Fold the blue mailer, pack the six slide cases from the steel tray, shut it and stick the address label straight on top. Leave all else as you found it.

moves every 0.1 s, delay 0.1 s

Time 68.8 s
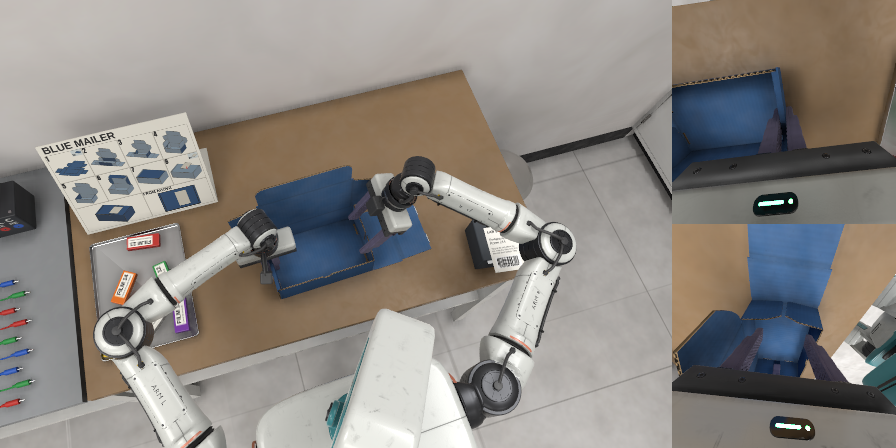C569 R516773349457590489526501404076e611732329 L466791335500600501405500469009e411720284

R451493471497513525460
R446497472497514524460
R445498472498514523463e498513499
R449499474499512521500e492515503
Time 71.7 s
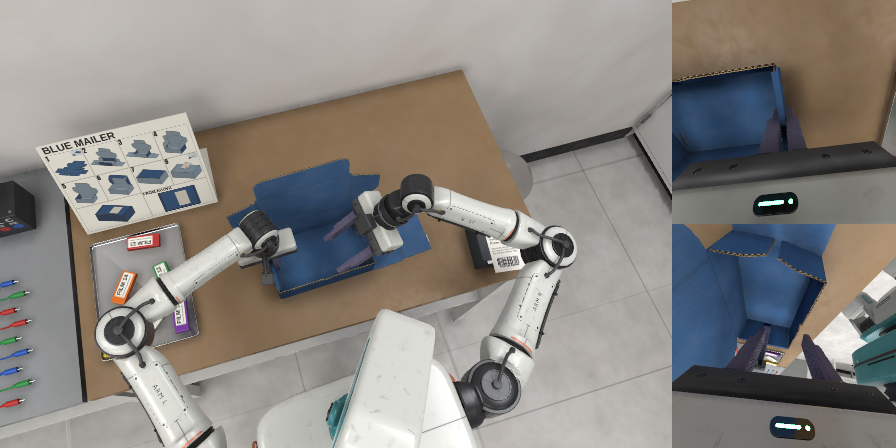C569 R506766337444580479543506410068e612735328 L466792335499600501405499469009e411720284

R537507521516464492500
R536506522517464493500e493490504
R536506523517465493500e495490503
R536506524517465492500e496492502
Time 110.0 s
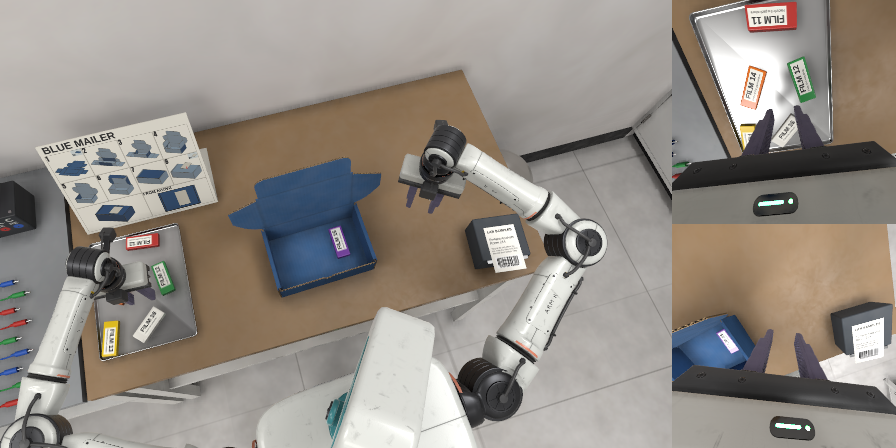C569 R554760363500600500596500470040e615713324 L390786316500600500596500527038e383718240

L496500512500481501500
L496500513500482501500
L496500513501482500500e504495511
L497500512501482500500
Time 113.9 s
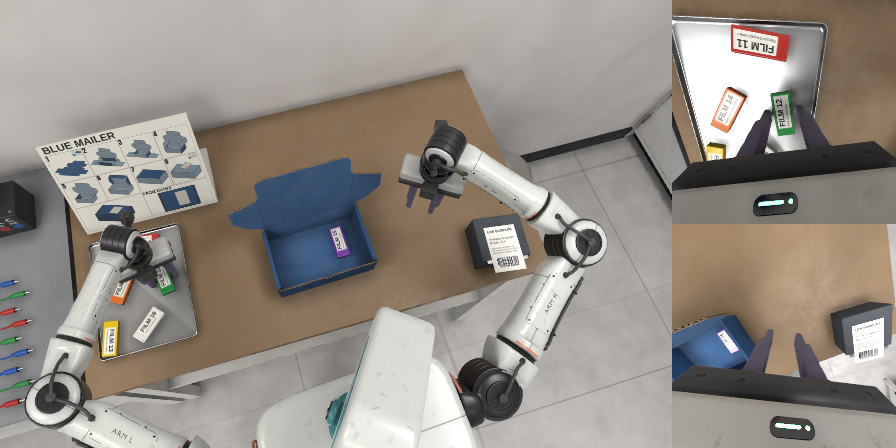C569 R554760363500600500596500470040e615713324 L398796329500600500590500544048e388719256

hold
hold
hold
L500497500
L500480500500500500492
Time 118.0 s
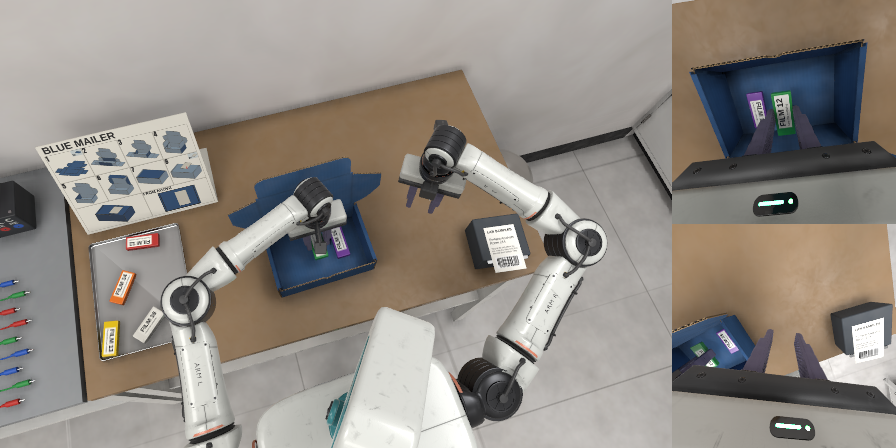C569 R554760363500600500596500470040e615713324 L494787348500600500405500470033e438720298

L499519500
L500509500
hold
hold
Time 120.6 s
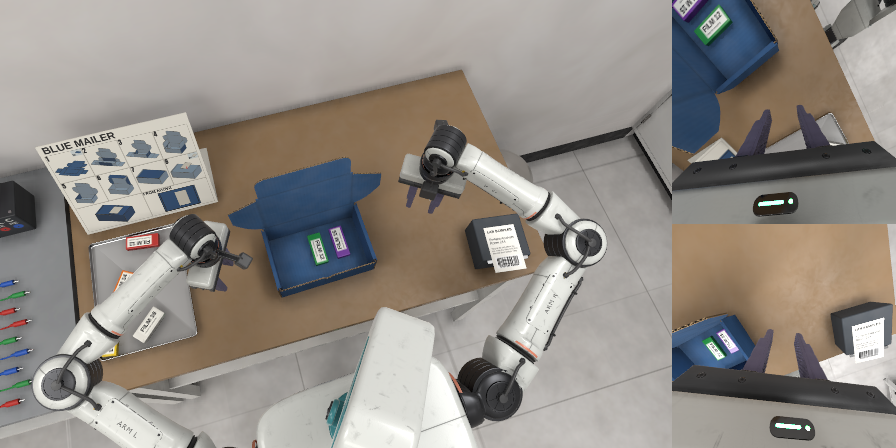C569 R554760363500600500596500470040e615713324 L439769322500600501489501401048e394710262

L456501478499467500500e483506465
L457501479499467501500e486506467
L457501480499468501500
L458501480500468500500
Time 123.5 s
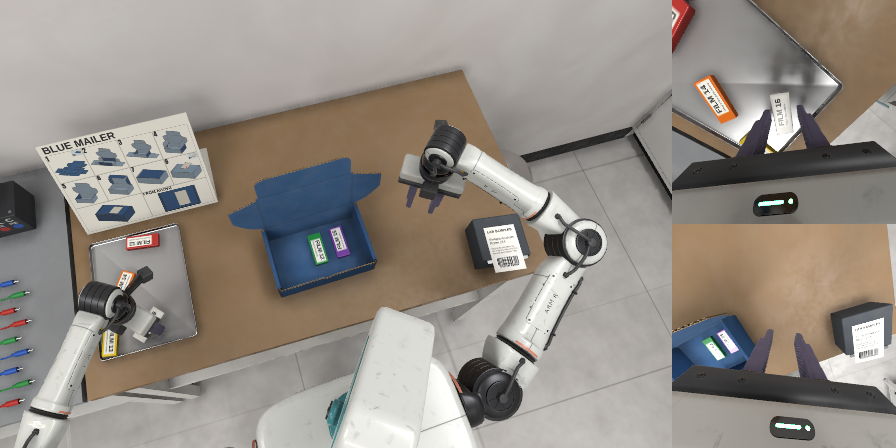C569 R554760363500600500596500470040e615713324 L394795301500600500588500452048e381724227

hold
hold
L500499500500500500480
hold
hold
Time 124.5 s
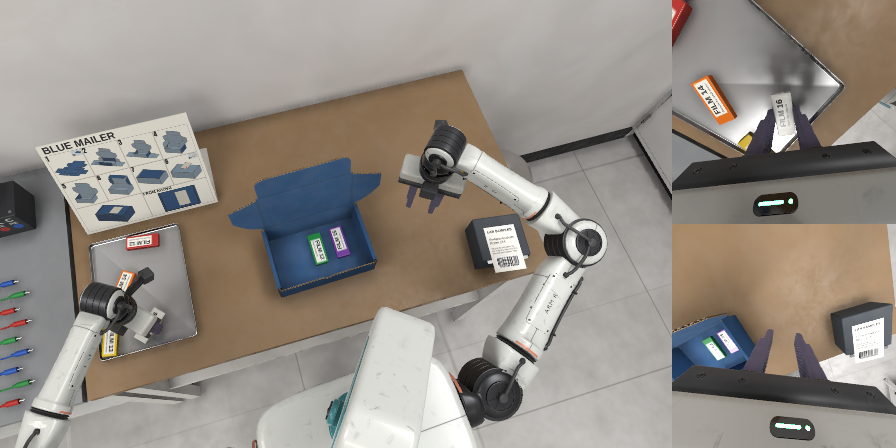C569 R554760363500600500596500470040e615713324 L394796300500600500588500452033e381725227

L503458501500502500500
L506459503499505500500
L512466506499509500500
L518472509499514500500
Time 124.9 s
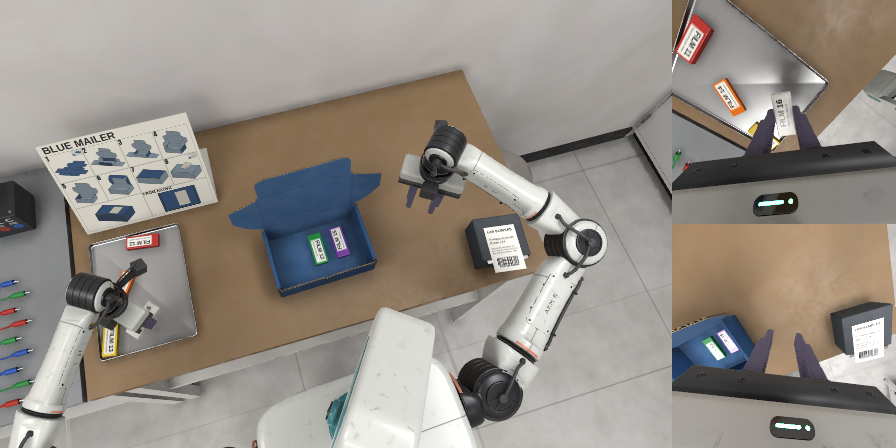C569 R554760363500600500596500470040e615713324 L396779301500600500585500448033e381721228

L524479512500519500500e504487519
L530485516500523500500e505486521
L535491518500528500500e507488527
L539496520500531499500e509490530
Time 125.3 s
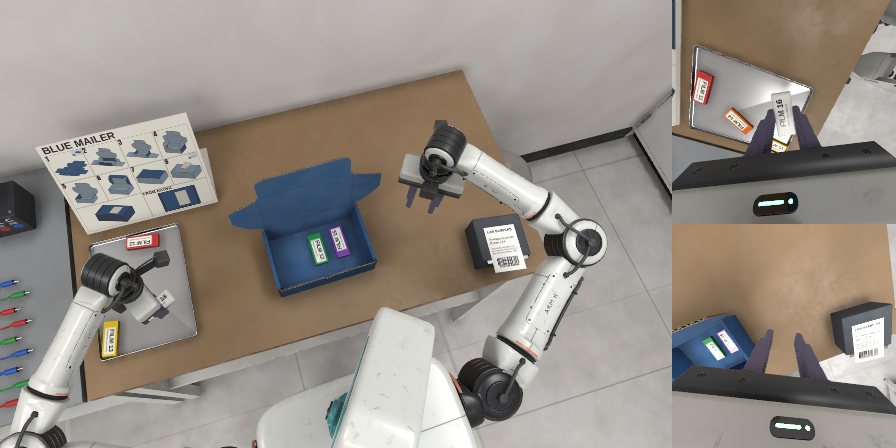C569 R554760363500600500596500470040e615713324 L407771307499600500565501424033e383716236

L541498521500532499500
L542497522500532500500
L542498522500532500500
L542499521500533499500
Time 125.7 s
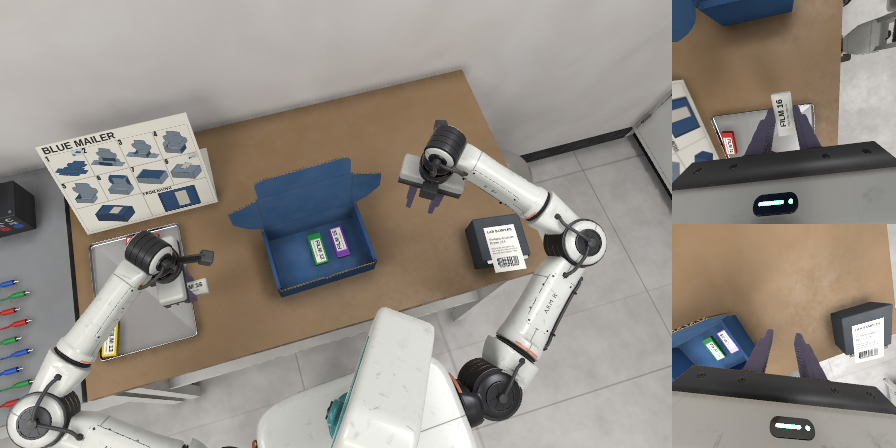C569 R554760363500600500596500470040e615713324 L425769316499600499522500402033e388712250

L542499521501533499500
L542499521501532499500
L541499521500532500500e524495533
L541500521500533500500e526495532
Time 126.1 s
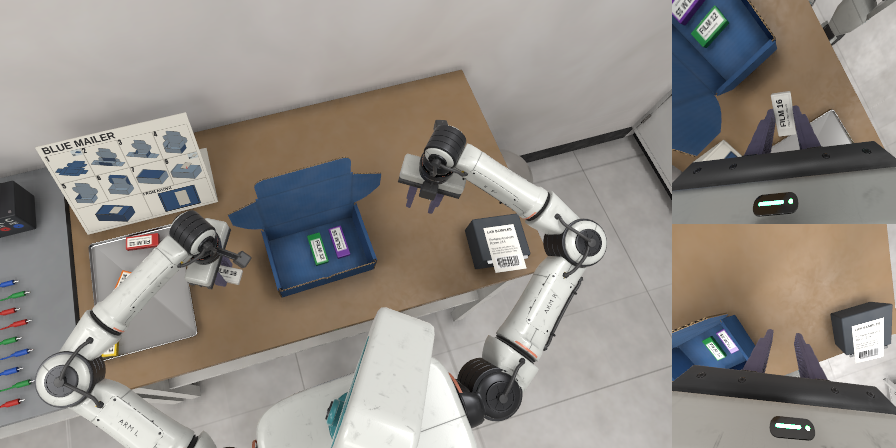C569 R554760363500600500596500470040e615713324 L444769326500600500473500404033e396710265

L542500522501533500500e528498531
L542500522501532499500e529501529
L541501521500532499500e532501528
L541501521501532500500
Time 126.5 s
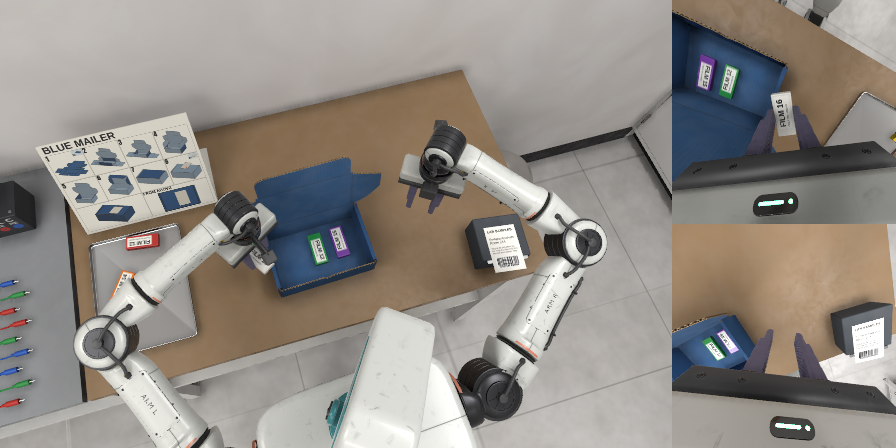C569 R554760363500600500596500470040e615713324 L462769335500600499430500428033e409709279

L538506519501530500500
L532513516501526500500
L523524512501519500500
L514535508501511499500
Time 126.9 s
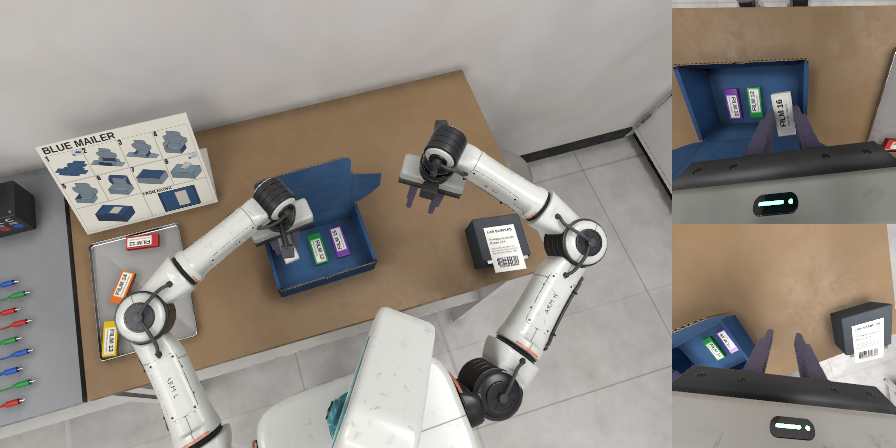C569 R554760363500600500596500470040e615713324 L477773343500600500407500463033e423711290

L506542504500505499500
L502544501
L500537500
L500525500
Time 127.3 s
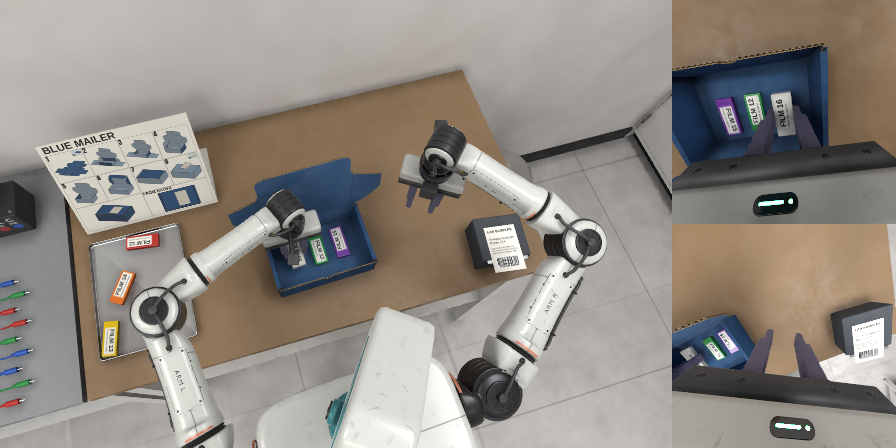C569 R554760363500600500596500470040e615713324 L480791344500600499405500470033e425720293

L500513500
L500505500
hold
hold
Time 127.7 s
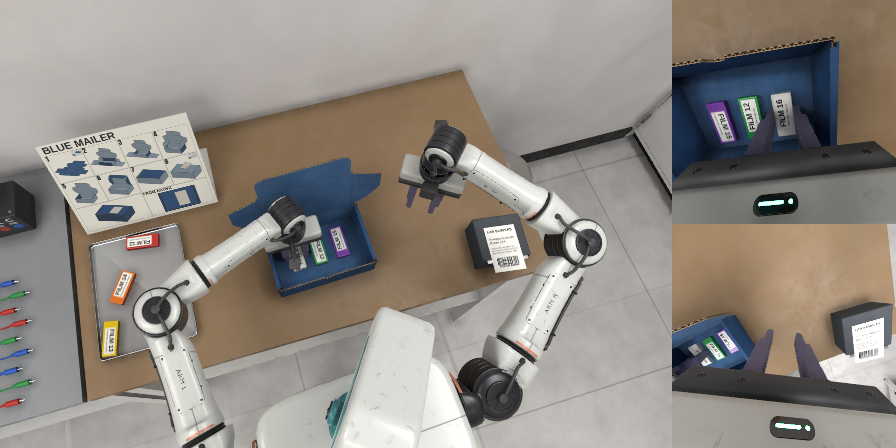C569 R554760363500600500596500470040e615713324 L480796344500600500405500470033e425724293

L500500500500500500515
hold
hold
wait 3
L500495500
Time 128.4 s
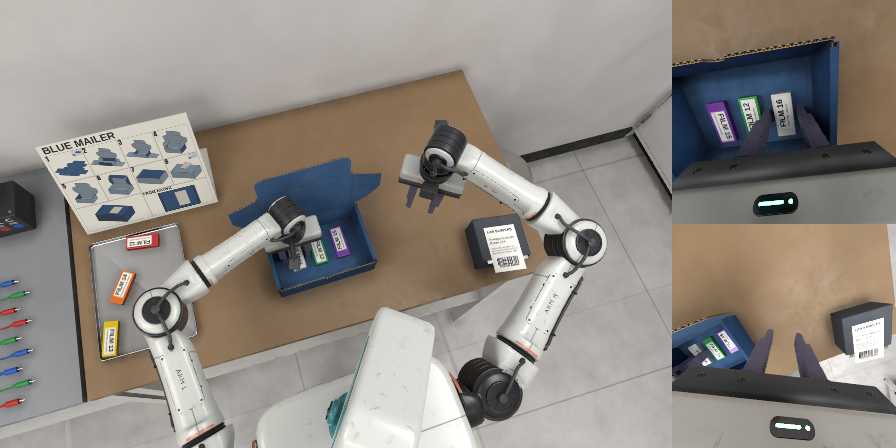C569 R554760363500600500596500470040e615713324 L480796344500600500405500470048e425724293

L500473500
L499450500500499500500
L495443498500496500500
L489451494500492500500
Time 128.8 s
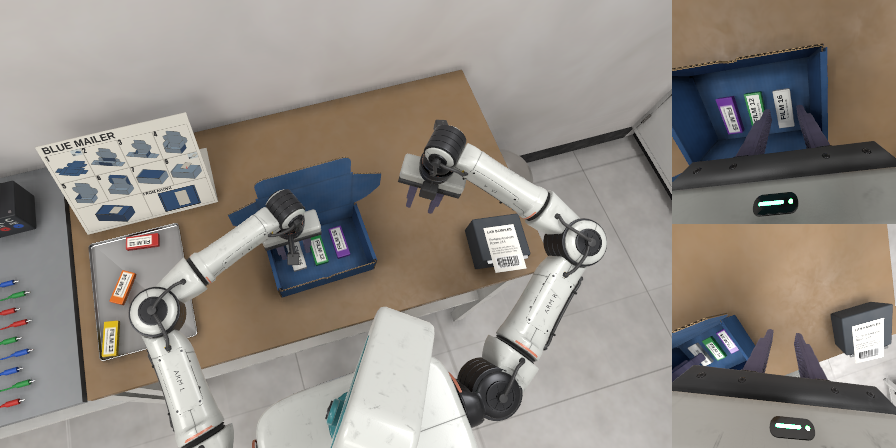C569 R554760363500600500596500470040e615713324 L480785344500600500405500469048e425718293

L478468489500484500500e484479486
L468483485500476500500e475487482
L461492482499471500500e469494478
L458497481499468500500
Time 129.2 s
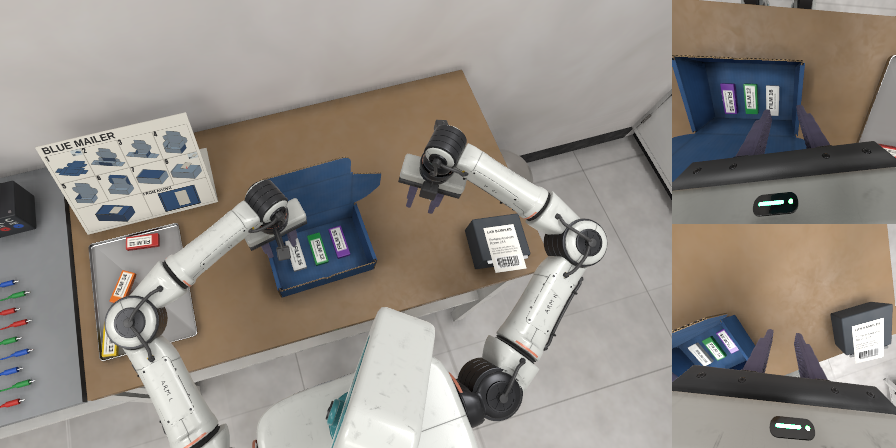C569 R554760363500600500596500470040e615713324 L471770340500600501415501448048e418710286

L456499481499467500500
L456500482499468500500
L456500485500468500500
L455500487500467501500
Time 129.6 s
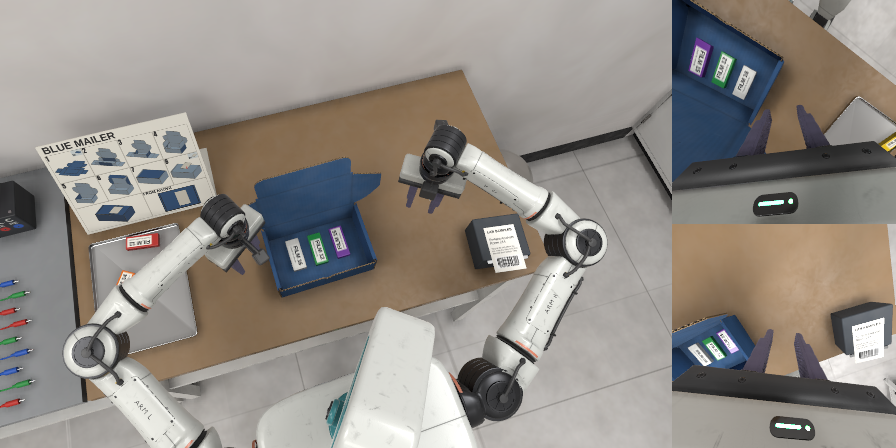C569 R554760363500600500596500470040e615713324 L452769332500600500449501414048e403710275

L454500489499467501500
L454500492499467500500e484500476
L453500494500468500500e486500477
L453500496500468500500e488502479
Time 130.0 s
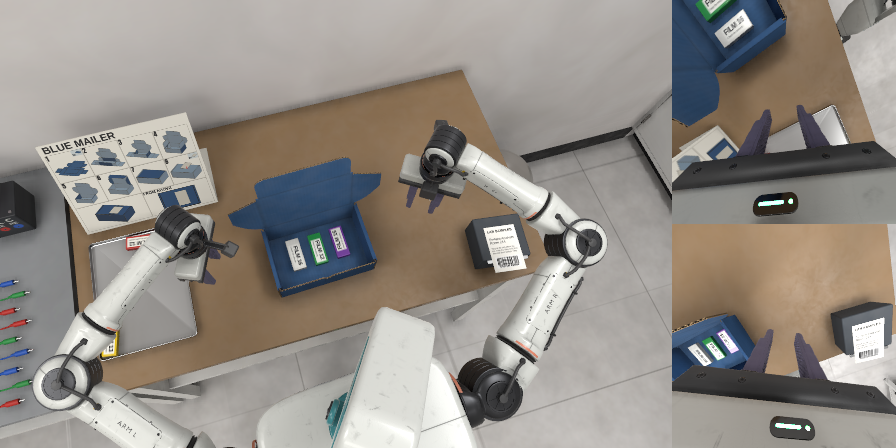C569 R554760363500600500596500470040e615713324 L432769327500600500496500400048e394710263

L453501496499467500500
L453500497500467500500
L452500497500468501500
L452501497500468501500
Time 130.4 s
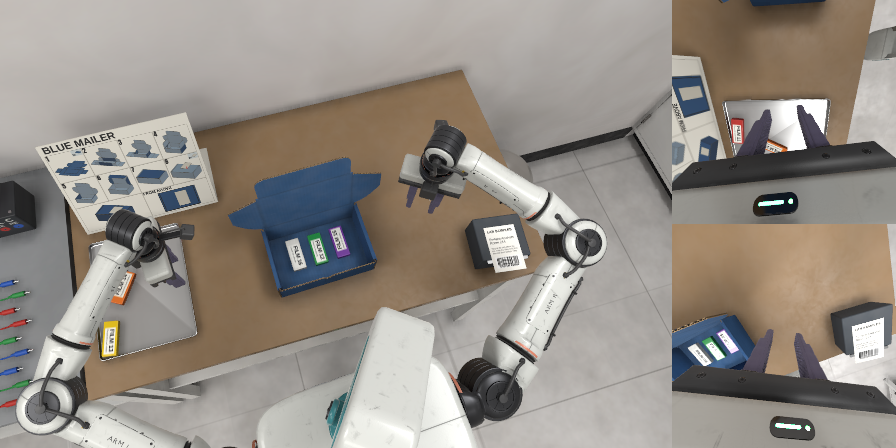C569 R554760363500600500596500470040e615713324 L412769325501600500544500410048e389712254

L453501498500468501500
L453501498500468501500
L455503498500469501500
L458507497500471500500e498502497
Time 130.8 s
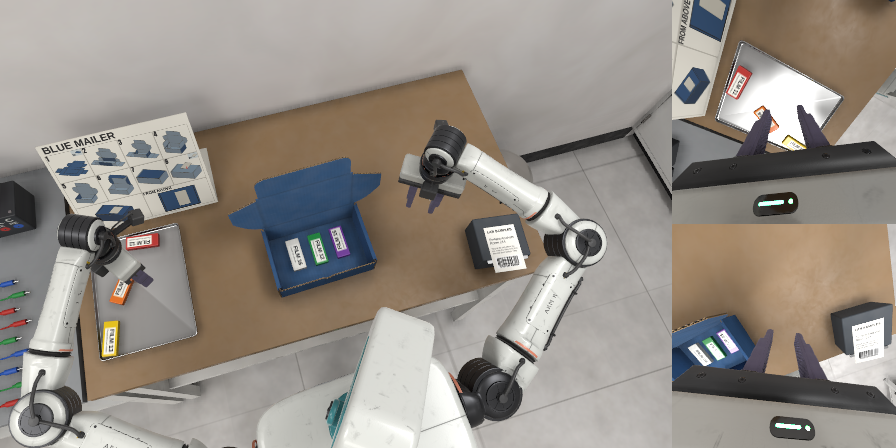C569 R554760363500600500596500470040e615713324 L391769324500600500581500442048e387714250

L467516498500478500500e498504498
L477525499500485501500e498507498
L487532499500491501500
L495533500
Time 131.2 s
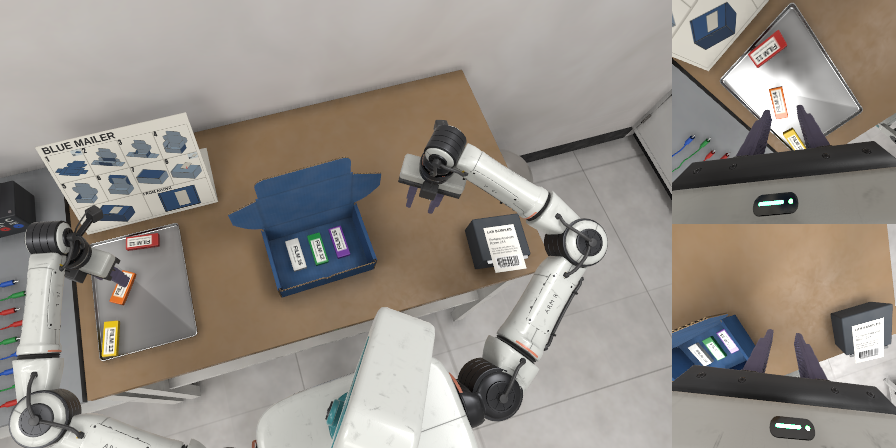C569 R554760363500600500596500470040e615713324 L376776323501600499596499473048e386716250

L499524500
L500511500
hold
hold
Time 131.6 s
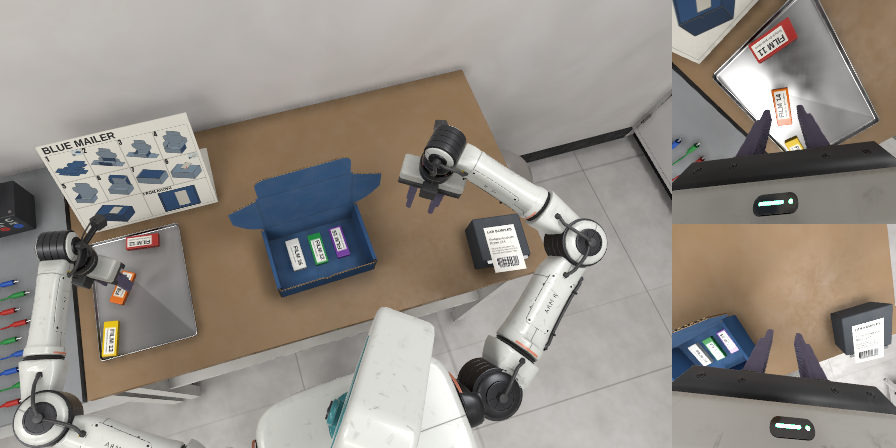C569 R554760363500600500596500470040e615713324 L375786323500600500597500476048e386719249

hold
L499512501
L497524502
L497525502
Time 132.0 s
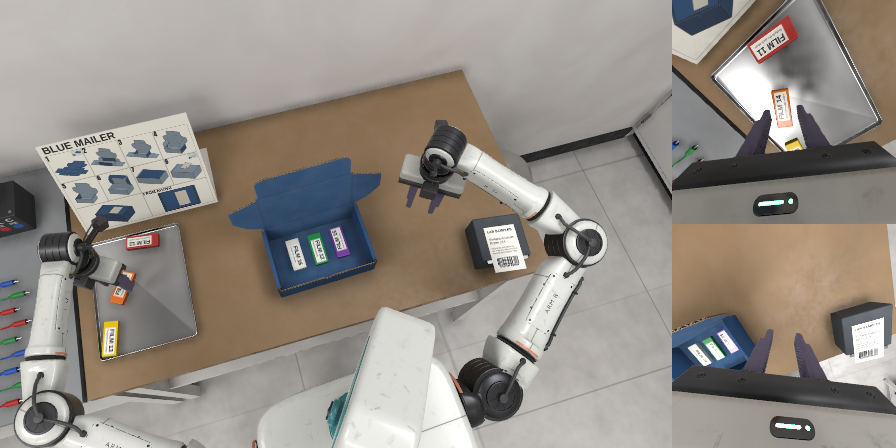C569 R554760363500600500596500470040e615713324 L375790323500600500597500476048e386720249

L499518501
L500509500
hold
L500500500
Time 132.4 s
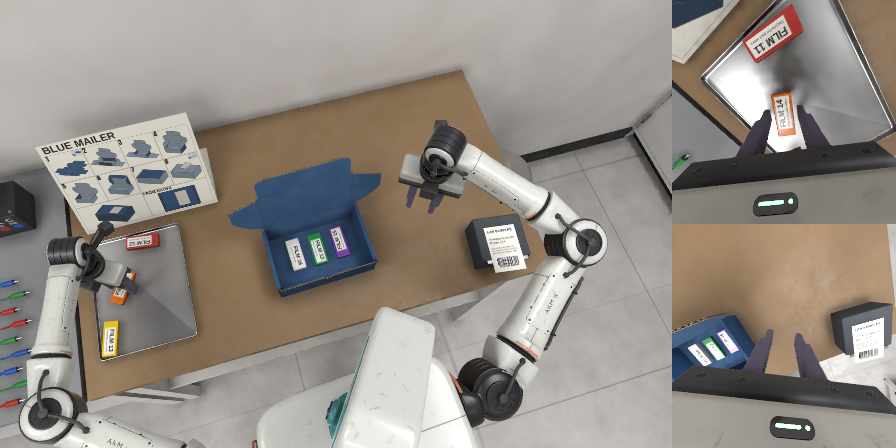C569 R554760363500600500596500470040e615713324 L374796324500600500597500476048e385723250

hold
L500500500500500500480
hold
hold
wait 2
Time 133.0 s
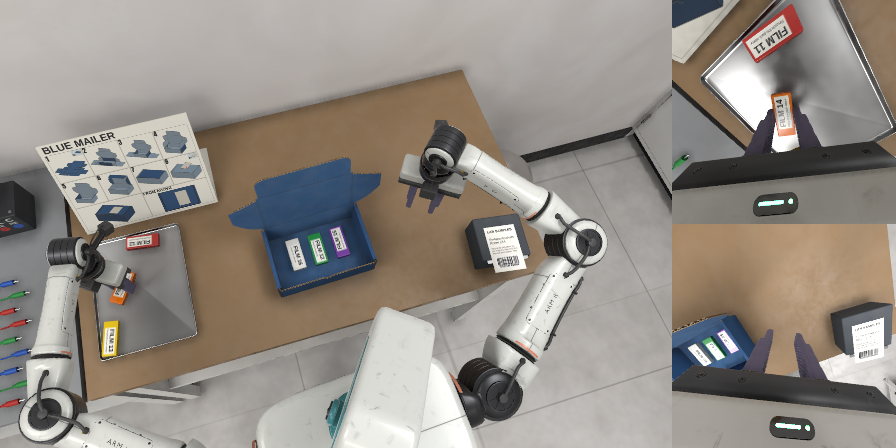C569 R554760363500600500596500470040e615713324 L374796324500600500597500476033e385723250

hold
L500496500500500500492
L500480500
L501463500500501500500
L505458500500503500500
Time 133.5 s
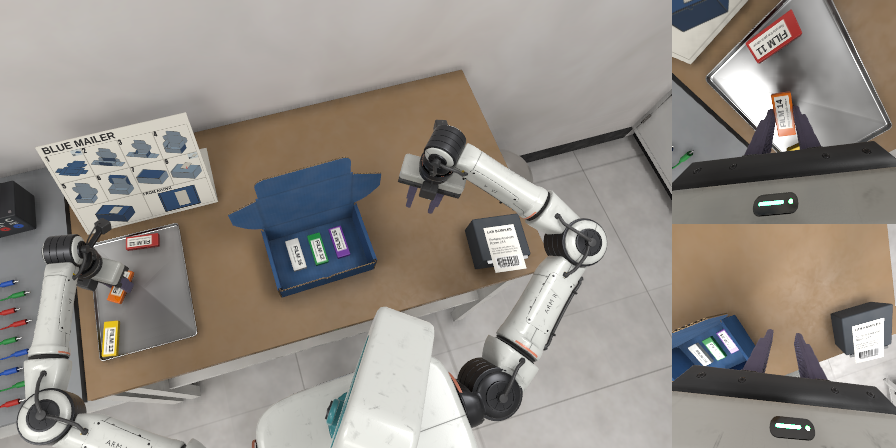C569 R554760363500600500596500470040e615713324 L374790324500600500597500476033e385722250

L510462501500506500500
L516468501499511500500
L523475501499515500500
L532482501500520500500e503488502
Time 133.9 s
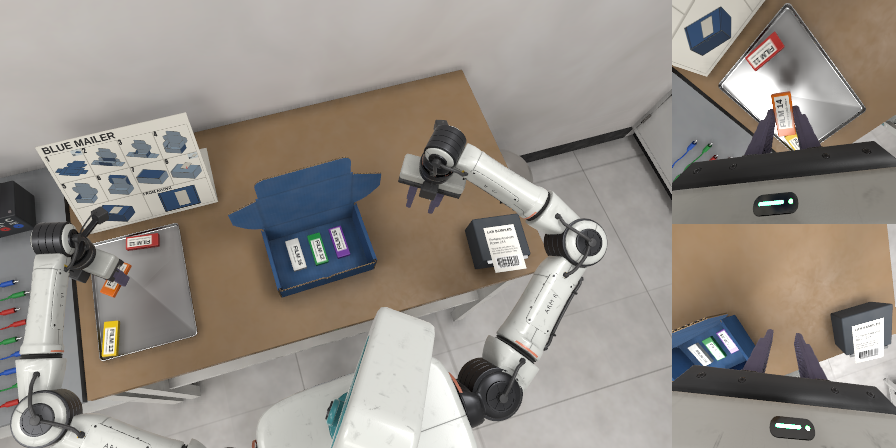C569 R554760363500600500596500470040e615713324 L379775324500600500593500464033e386717250

L538488502500525500500
L543493502500528500500
L547497503499530499500
L549499502499532499500
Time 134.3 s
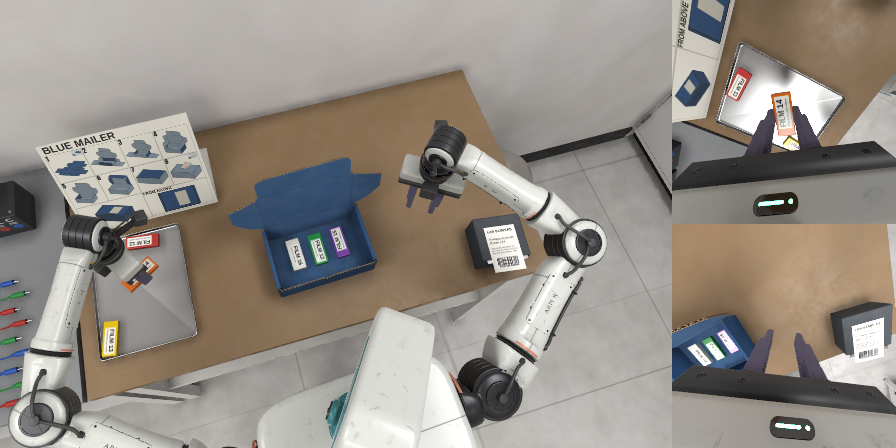C569 R554760363500600500596500470040e615713324 L396770325499600500573501432033e388713250

L549499502500532499500
L549498502500532499500
L549498503500532499500
L549499504500531500500e511495519
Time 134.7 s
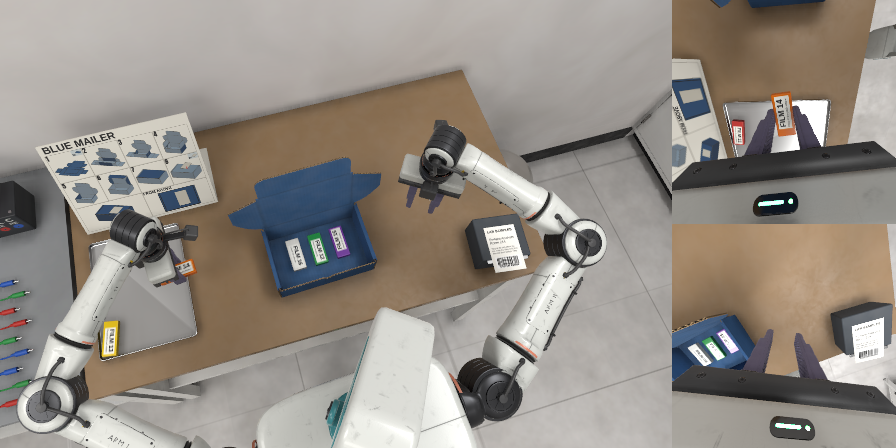C569 R554760363500600500596500470040e615713324 L418769326500600500532500405033e390712256

L549499504500531500500e514493521
L550498506500531499500e517494524
L551499509500530499500e521495528
L553500513500529500500
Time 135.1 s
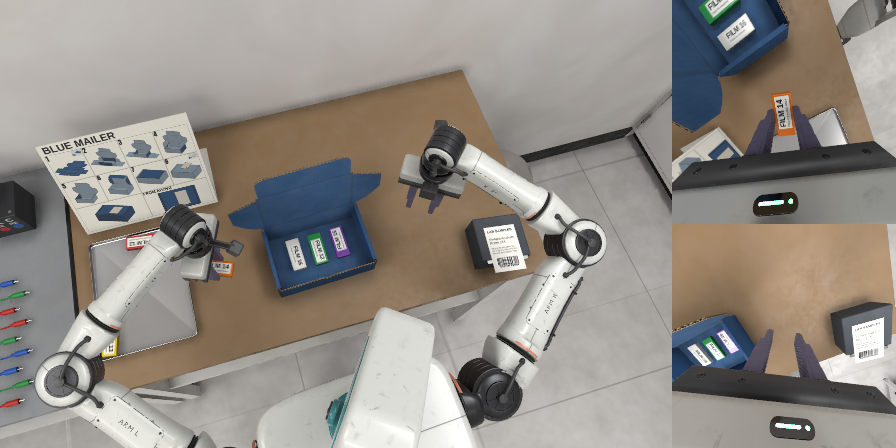C569 R554760363500600500596500470040e615713324 L440769328500600500485500401033e396710265

L554500515500528500500
L555500518500527499500
L557500521500526499500
L557501523500526500500
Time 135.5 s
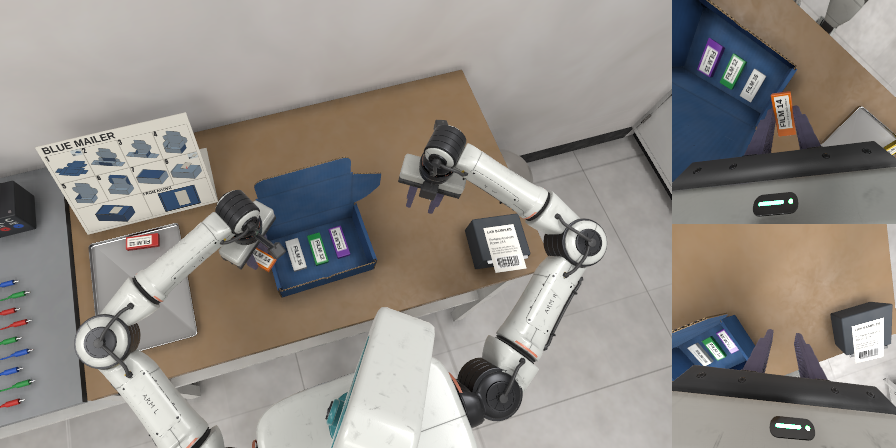C569 R554760363500600500596500470040e615713324 L463769335500600499446499416033e409709280

L558501524501526500500
L558501524501526499500
L556502523501526499500
L552505522502524500500
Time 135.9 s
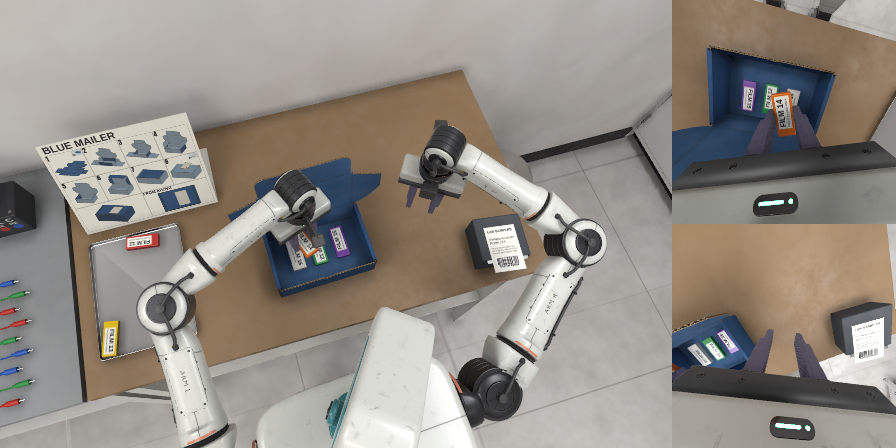C569 R554760363500600500596500470040e615713324 L489769345500600499417499444033e432710293

L546511520502520500500
L532523514501514499500
L517534509501508499500
L506540505
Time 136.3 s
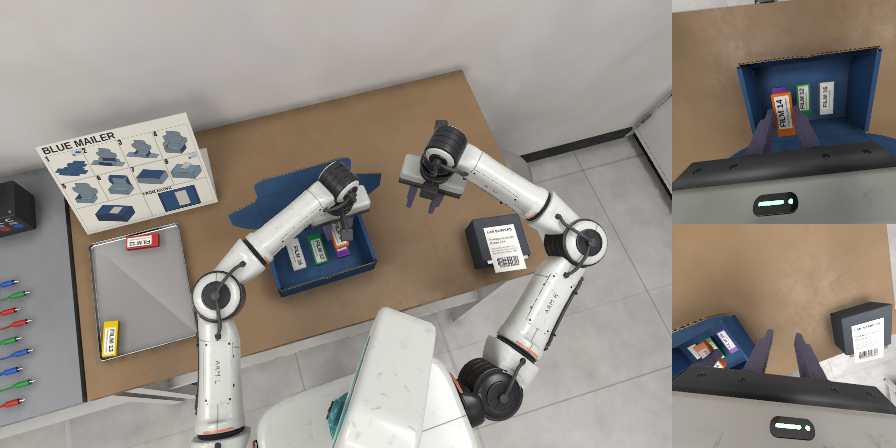C569 R554760363500600500596500470040e615713324 L506777352500600499405500468033e453714299

L501539502501501500500
L499530500
L499518500
L500509500
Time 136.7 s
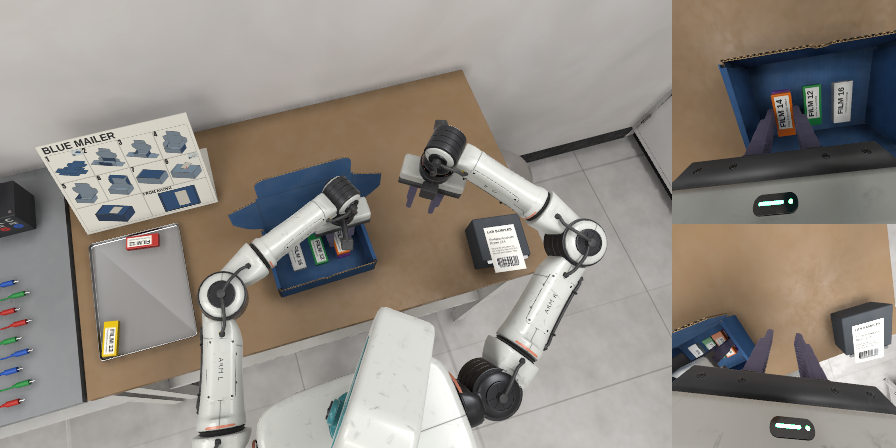C569 R554760363500600500596500470040e615713324 L507791353500600500405500470033e453722301

hold
L500500500
hold
L499499500500500500515
hold
L500500500
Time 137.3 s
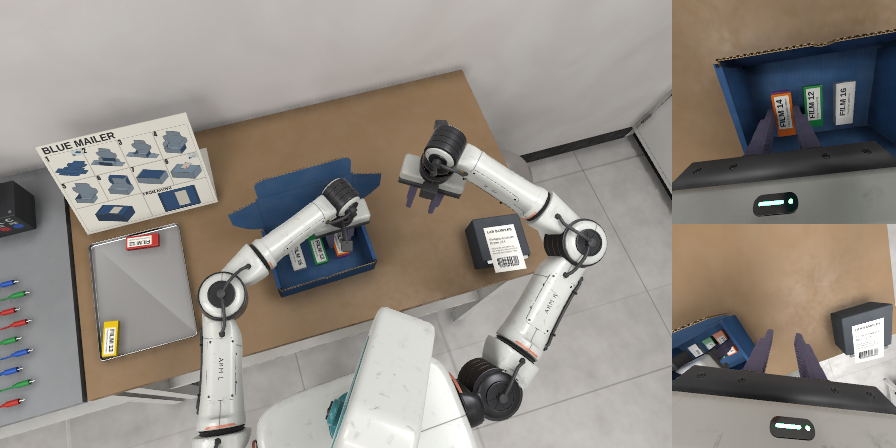C569 R554760363500600500596500470040e615713324 L507793353500600500405500470033e452723301

hold
hold
hold
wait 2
L500495500
